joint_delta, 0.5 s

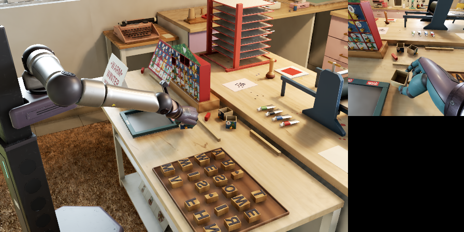R joints 102 87 66 93 -56 22 8, 469 -343 62, 29 49 -82, 86 -52 0, 25, tips 15 19 124, 15 73 125, 6 44 63, -10 42 57, -22 41 52. Torso joints 743. Base. Camera -396 -1256 788, 58 66 -49, 74 -67 -3

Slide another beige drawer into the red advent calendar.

R354239416570505494786485t501512498i501488498m500500500r499501499l500501499 T502 B500500500
